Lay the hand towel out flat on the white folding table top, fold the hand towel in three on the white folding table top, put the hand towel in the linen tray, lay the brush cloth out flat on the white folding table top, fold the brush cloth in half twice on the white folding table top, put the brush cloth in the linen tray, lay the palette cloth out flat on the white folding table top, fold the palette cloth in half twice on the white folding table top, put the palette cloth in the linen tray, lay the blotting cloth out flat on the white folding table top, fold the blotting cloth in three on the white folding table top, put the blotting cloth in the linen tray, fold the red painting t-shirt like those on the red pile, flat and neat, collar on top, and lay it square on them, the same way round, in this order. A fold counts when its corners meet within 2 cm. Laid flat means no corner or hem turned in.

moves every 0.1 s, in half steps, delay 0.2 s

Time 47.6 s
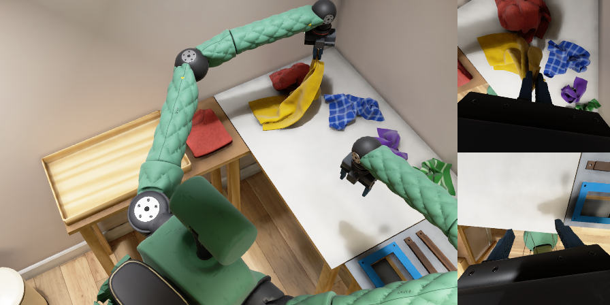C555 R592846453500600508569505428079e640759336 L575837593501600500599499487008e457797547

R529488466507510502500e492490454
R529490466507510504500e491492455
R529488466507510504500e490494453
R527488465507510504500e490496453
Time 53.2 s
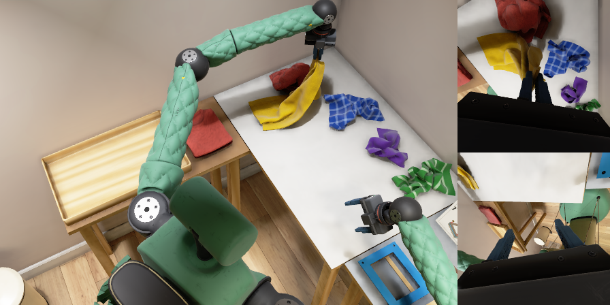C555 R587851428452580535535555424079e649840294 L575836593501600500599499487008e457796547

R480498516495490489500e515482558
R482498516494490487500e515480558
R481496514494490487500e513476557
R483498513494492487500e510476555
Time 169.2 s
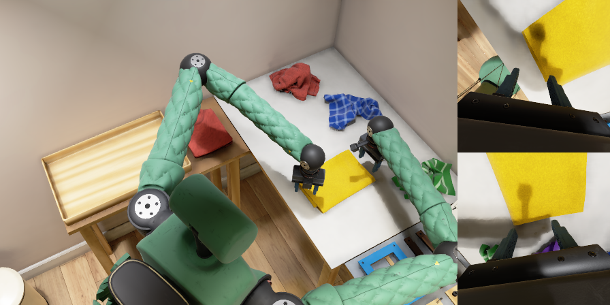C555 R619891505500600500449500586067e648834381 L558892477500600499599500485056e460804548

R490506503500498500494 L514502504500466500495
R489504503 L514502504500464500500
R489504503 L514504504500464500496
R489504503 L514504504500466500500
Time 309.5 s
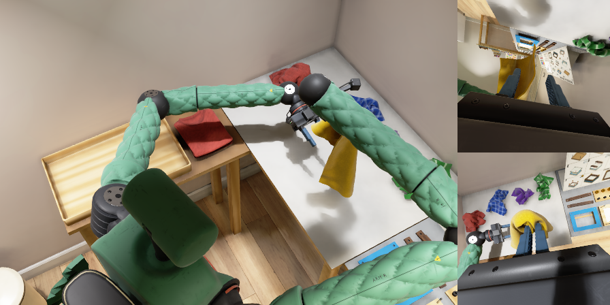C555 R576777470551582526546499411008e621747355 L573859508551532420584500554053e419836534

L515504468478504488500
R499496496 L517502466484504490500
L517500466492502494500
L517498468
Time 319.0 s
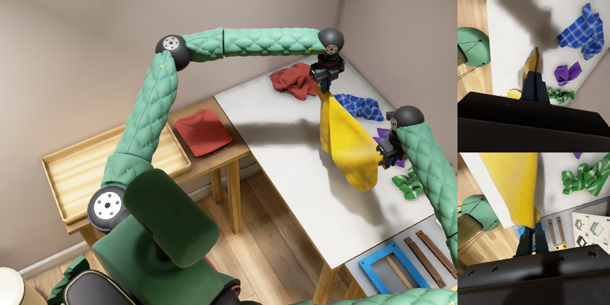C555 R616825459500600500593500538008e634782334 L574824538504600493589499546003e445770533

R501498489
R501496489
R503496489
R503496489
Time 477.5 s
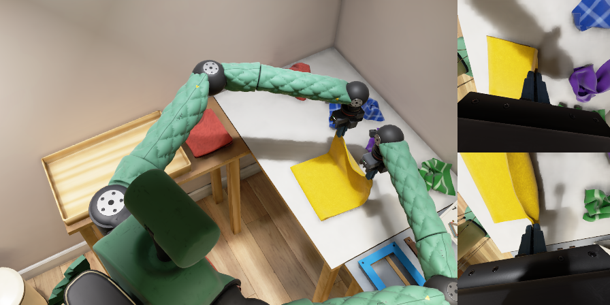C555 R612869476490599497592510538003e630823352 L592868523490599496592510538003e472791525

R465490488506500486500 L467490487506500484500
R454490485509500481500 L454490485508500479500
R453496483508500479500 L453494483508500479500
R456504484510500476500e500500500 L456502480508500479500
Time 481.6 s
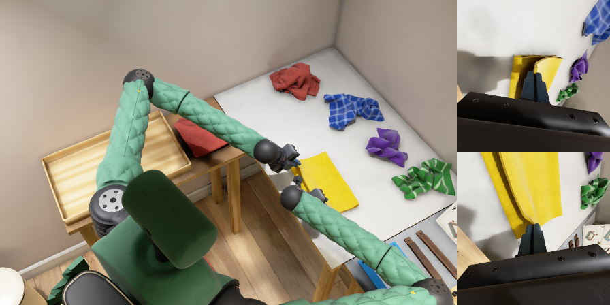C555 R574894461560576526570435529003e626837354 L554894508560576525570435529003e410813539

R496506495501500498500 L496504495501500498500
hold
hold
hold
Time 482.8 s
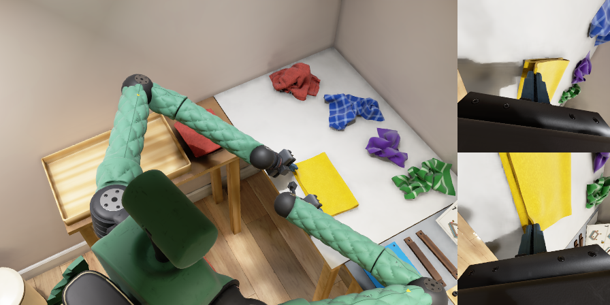C555 R571901459562574526569433529003e624840356 L551900507562574526568433528003e407818539

hold
hold
R499496498500500500514 L501498498500500500515
R499496498500500500509 L501498498500500500509
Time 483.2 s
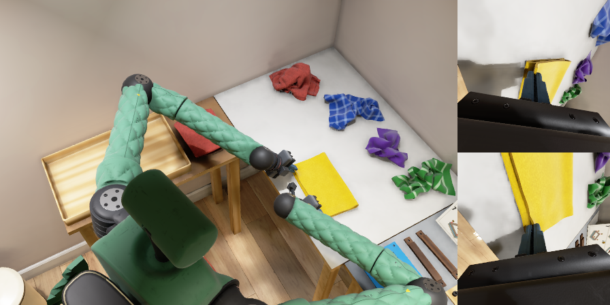C555 R570901459562574526569433529003e624841356 L551901507562574526568433528003e408818538

R499498498
hold
hold
hold
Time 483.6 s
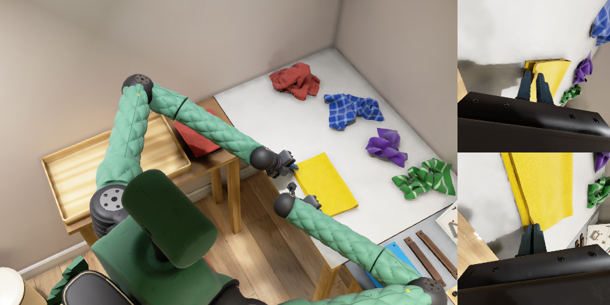C555 R570901459562574526569433529003e624841356 L551901507562574526568433528012e408818538

R499496498500500500508 L499496498500500500508
hold
hold
R499496498 L499496496
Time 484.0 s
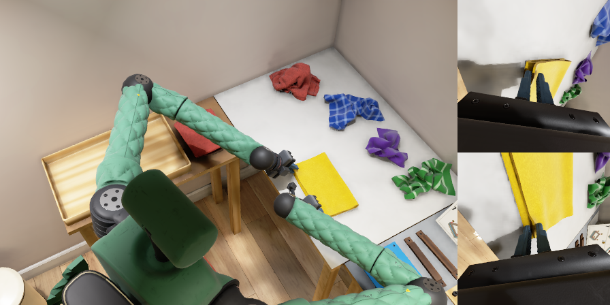C555 R570901459562574526569433529015e624841357 L551901507562574526568433528020e408818538

R499494496 L497494497
R489488493 L488488493
R479482487 L480482489
R473480487 L475478487
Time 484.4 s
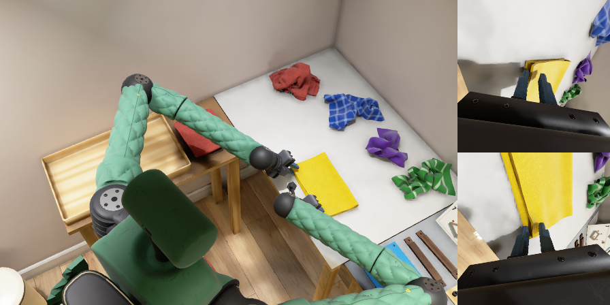C555 R570901459562574526569433529020e624841357 L551901507562574526568433528020e407818538

R473480487 L473478487
R476480489 L475480487
R478480488e498498513 L478480488
R484488490 L487486491
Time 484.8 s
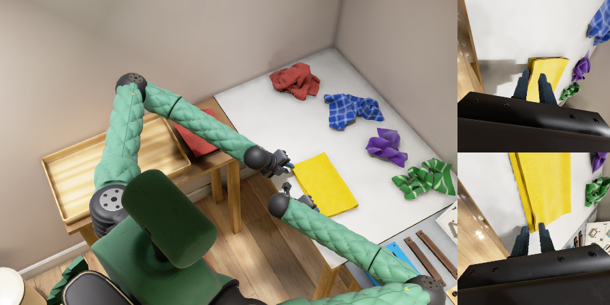C555 R565897457562574526569433529020e623841358 L545896504562574526568433528020e403817539

hold
hold
hold
hold
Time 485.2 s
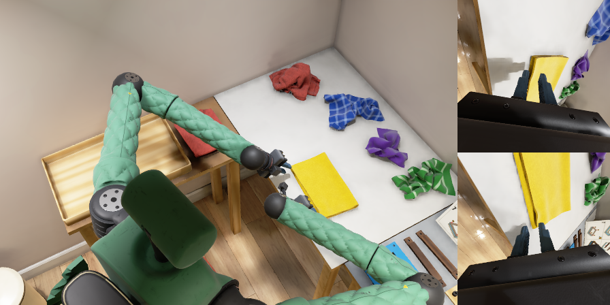C555 R562895456562574526569433529020e623841360 L543895503562574526568433528020e400816539

hold
hold
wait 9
R531496512 L528496510e534494502
R560494526 L556496521
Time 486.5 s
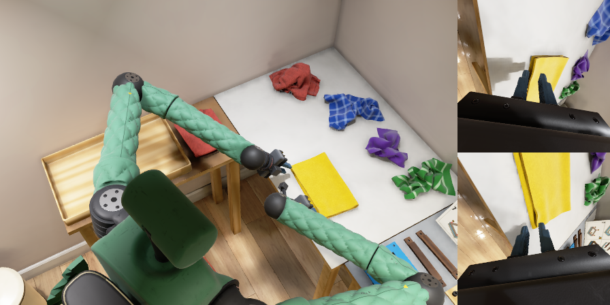C555 R562895456562574526569433529020e623841360 L543895503562574526568433528020e400816538

R576496531 L573494522
R571500529 L568498519
R562500525e510484484 L560500519e563500500
R550504520 L549506519
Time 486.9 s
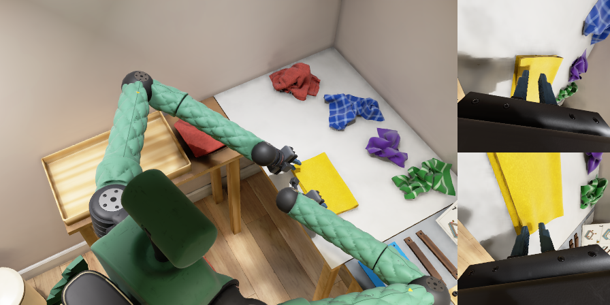C555 R574895461562574525569433529020e625837356 L555895508562574526569433528020e408815539

R535510512502500499500 L537510512
R523512508 L525512507
R514514504 L516514504
R507512502 L509512502
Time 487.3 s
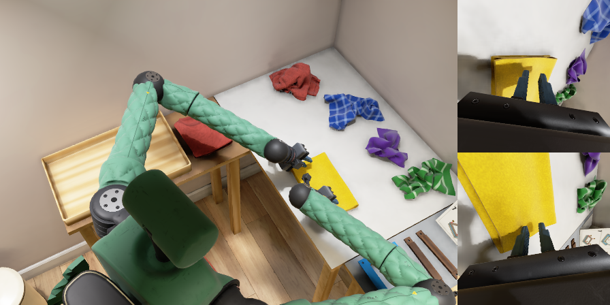C555 R584897465562574526569433528020e626835353 L565897511562574526569433528020e418815539

R502508499 L504508499
hold
R499498498
hold
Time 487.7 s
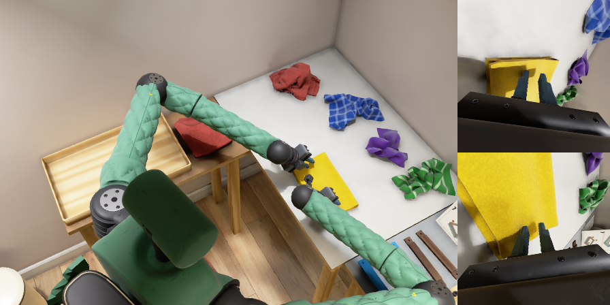C555 R586900466562574526569433528020e626836352 L567900512562574526568433528020e420817538

hold
L499500498
L499504498
L499506498
L498506499
hold
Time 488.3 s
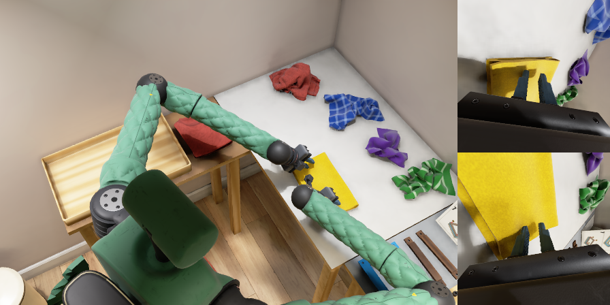C555 R586900466562574526569433528020e626836352 L567900512562574526568433528020e420818538

L499494498
hold
hold
hold
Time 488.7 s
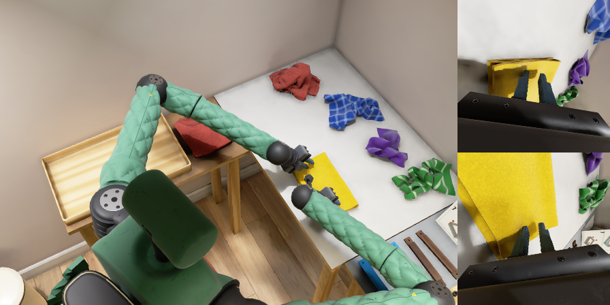C555 R586900466562574526569433528020e626836352 L566900512562574526568433528019e420818538

L499498498
hold
R499498498
R499502498
R499506498
R499508498
R499506498
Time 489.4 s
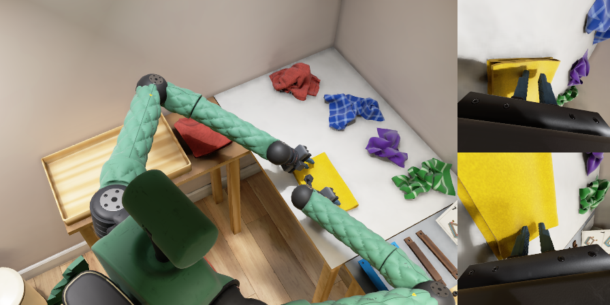C555 R586900466562574526569433528020e626837352 L566900512562574526568433528020e420818538

R499496498
hold
hold
L499496498
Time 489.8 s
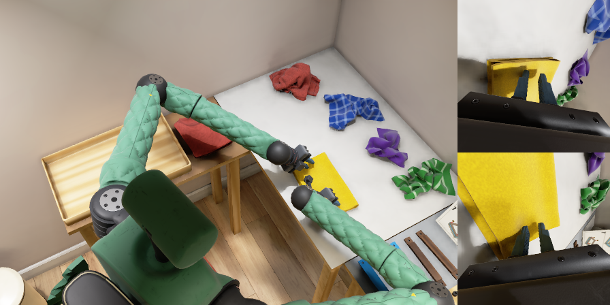C555 R586901466562574526568433528019e626837352 L566900512562574526568433528020e420818538

hold
hold
R496498495 L494498495
R486498489500498500500 L483498491500498500500
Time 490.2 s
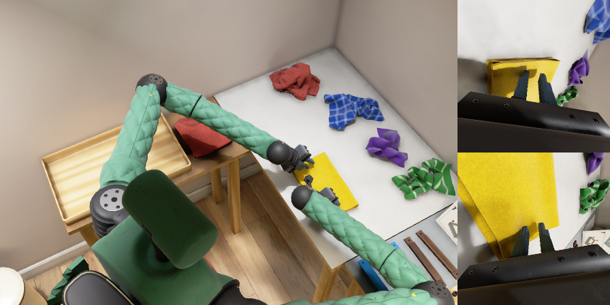C555 R586900466562574526569433528020e626837352 L566900512562574526568433528020e420818538

R475498487 L472498483
R470498484501498498500 L467498481501498498500
R470500484501496498500 L466500483501496498500
R473500485 L466500483
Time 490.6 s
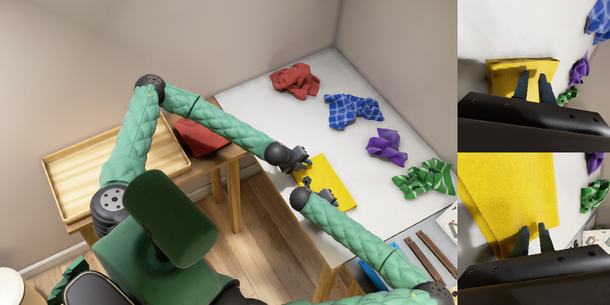C555 R583900464562574527568433529020e626838352 L564900510562574526568433529020e418819538

R472498483500498500500 L468498483500496500500
R472498483500498500500 L468500483
R472500483500496500500 L470500482502498499500
R473500485 L470500482502498499500
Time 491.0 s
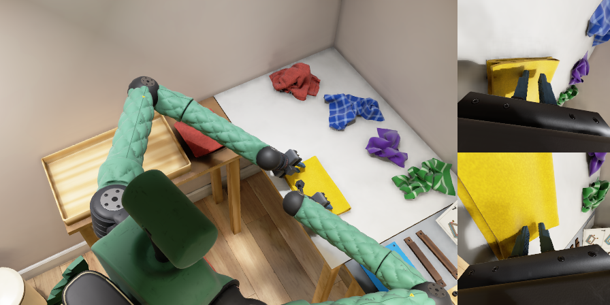C555 R578900461562573528567432530020e625839353 L557900507562573528566432530020e412821538

R473498485500496500500 L468500483500496500500
R472498483 L468498483499496498500
R472500483501498498500 L468498483
R470500484501498498500 L467500481502498499500
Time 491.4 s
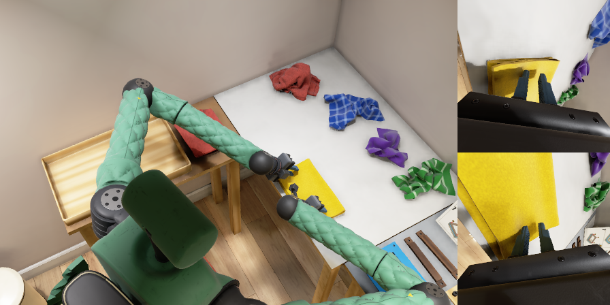C555 R572900459561573530566432531019e625841353 L550900504562573530566431531019e407823538

R473498485500496500500 L468500483502496499500
R472498483500496500500 L470498482
R477500486 L473498485500498500500
R487500491 L484498490500498500500
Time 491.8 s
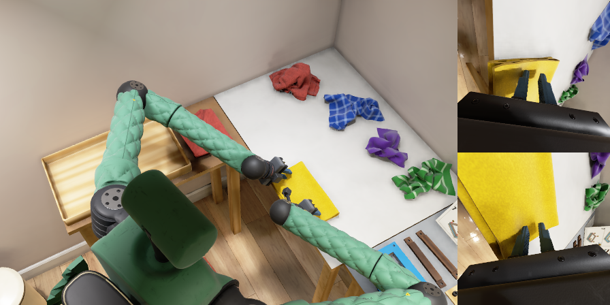C555 R566900456562572531565431532019e624843354 L543901500562572532564430532019e401825537

hold
hold
R493482490500500500507 L492484494500500500507
R482468482500498500520 L479468487500500500519
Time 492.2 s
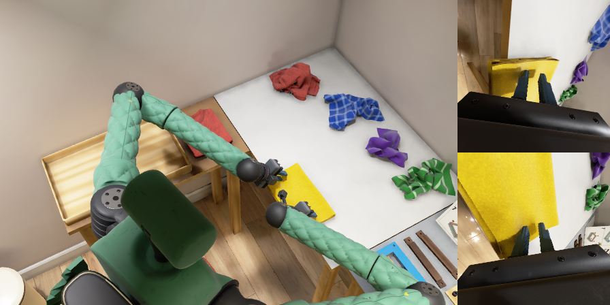C555 R563900454562572532564431533019e623844355 L539900499562571532563430533019e399826537

R468470476 L465468481
R458484471500500500518e494506516 L457482475501500502513e475488499
R450498467 L450498473
R453508468500500500504 L452506473500500500504
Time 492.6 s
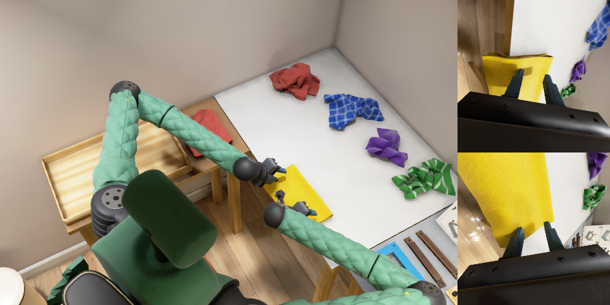C555 R560896451561572533564431534039e623843355 L536896497562571532563430533039e395824537

R463518474 L460516479
R473524479 L471524481
R488530489 L489532491
R504534499 L502534499
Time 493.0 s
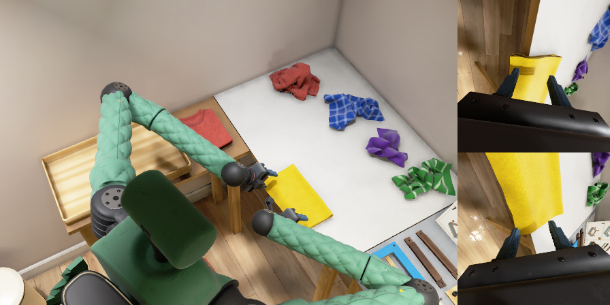C555 R550898445561572532564431534056e621848358 L526897492562572532563430533056e388825535

R519530507e502500493 L517530507
R526522511 L526524511
R529510514 L531512512
R527502513 L528502510
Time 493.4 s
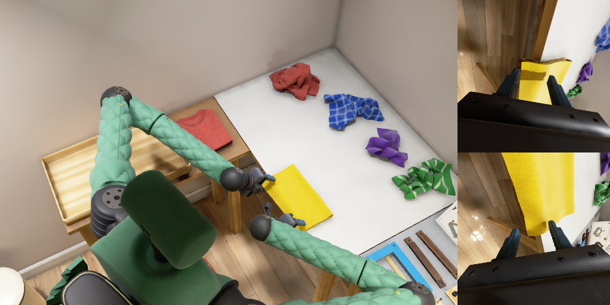C555 R550905445561572532564431534056e620851357 L526905492562572532563430533056e388829535

R524492510 L524490510
R516482506 L516482506
R511474503 L509474503
R506472500 L504472501
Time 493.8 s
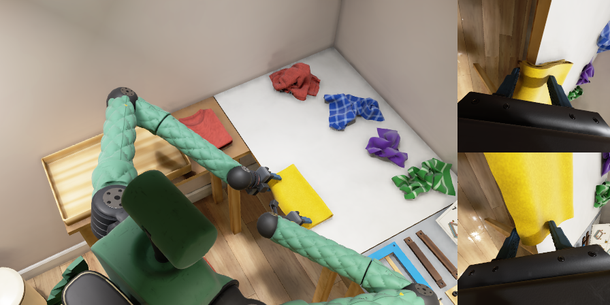C555 R556906448561572532564431534056e621849355 L531906495562572532564430533056e392830535

R501482498 L502480499
L502490499
hold
hold
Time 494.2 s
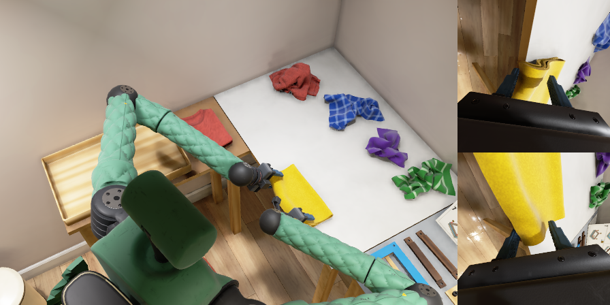C555 R557902449561572532564431534056e622847355 L532902495562572532564431533056e393828536

hold
hold
R489500493 L492500494
R479502487e493506512 L482502489
R473504485 L477506486
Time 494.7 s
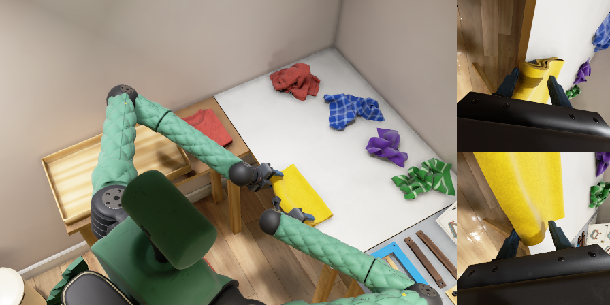C555 R557902449561572532564431534056e622847355 L532902495562572532564431534056e393828536

R473506485 L476506484
R475508485 L476506484
R477506486 L478506484
R479506487 L482506482e476542484
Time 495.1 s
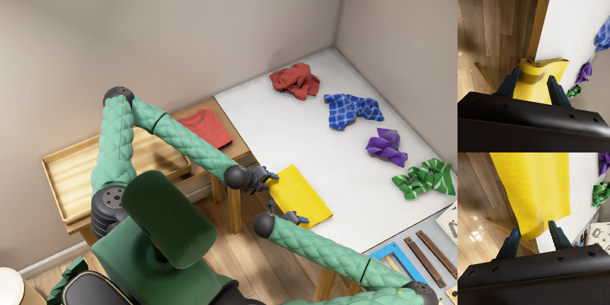C555 R552903446561572532564431534056e621849357 L528904493562572532563430533056e389829535

R482504489 L485504486e460574470
R484504490 L483504491e451584461
R489502493 L484502496e464558471
hold
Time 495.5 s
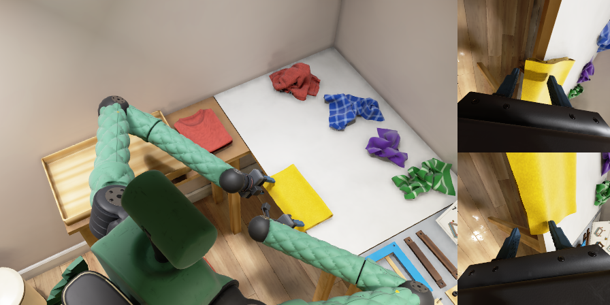C555 R548905444561572532564431534056e619852358 L524905490562572532564431533056e383838531

hold
hold
hold
hold
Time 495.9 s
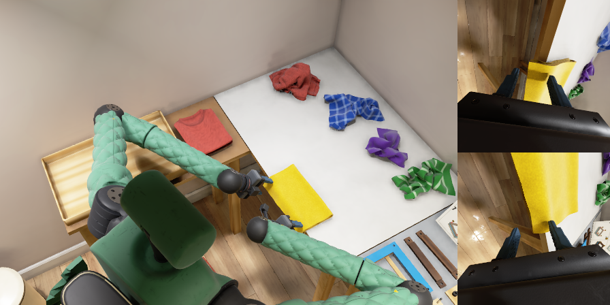C555 R547905444561572532564431534056e618853359 L522906490562572532564430533056e378845528

R507498502500500500529 L508496498499512504529
R514500506500500500537 L518498497498522507537
R519508507 L521506500497516505500
R519514507500500500528 L518516503499506502522
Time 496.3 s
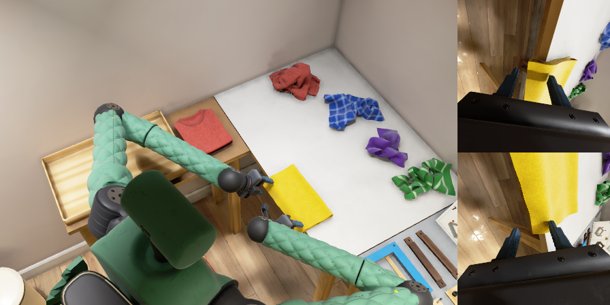C555 R548905444561572532564431534059e618852359 L524905490562573529567432530065e378844528

R519516507 L516518506
R519514509 L519512507
R524508510e507488494 L524506510
R529502512 L527502513
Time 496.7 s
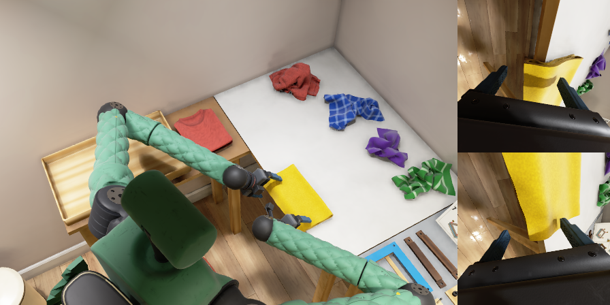C555 R552909446561572532564431534098e619852357 L528909492562574525569433527098e381843529

R533500513 L529498514
R531500512 L527496513
R519490507 L516488506
R507482502 L506480500
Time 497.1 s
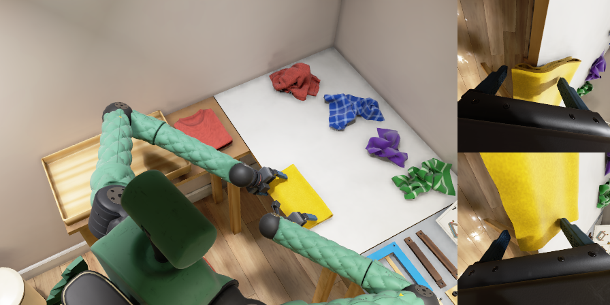C555 R558910449561572532564431534098e621849355 L534910495562574525569433527098e386844529

R499484498
L499492498
R499496498
hold
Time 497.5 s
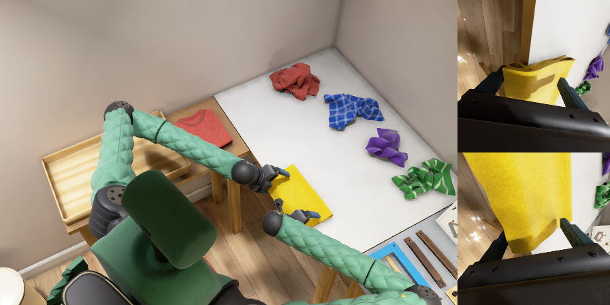C555 R560908450561572532564431534098e622848354 L535908495562574525569433527098e387844530

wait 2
R499492496500500500503 L496492495500500500503
R496486495500500500495 L496488495500500500495
R494484493 L494486493
R492486494500500500489 L492488494500500500489
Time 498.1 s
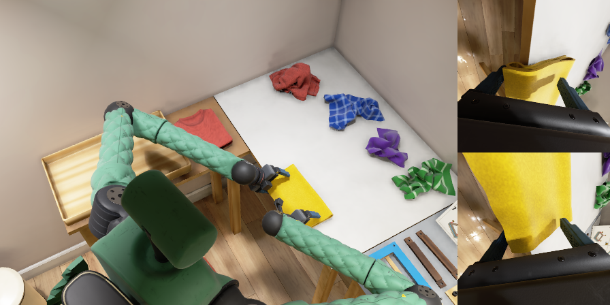C555 R560907450561572532564431534098e622848354 L535907495562574525569433527098e387844530

R493488496 L490488495
R493488496500500500492 L492486494500500500492
R492488494 L492484494
R491486492502500499492 L494484495500500500491
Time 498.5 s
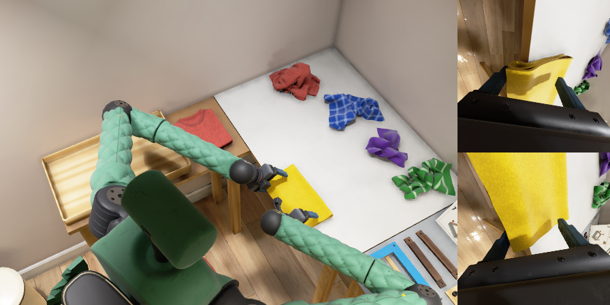C555 R558905449561572532564431534090e622847354 L533905495562574525569433528090e386843530

R492486494e500494506 L495486497e501488504
R494486495500500500490 L495486497500500500491
R497486497 L497484497
R499488496 L499484496
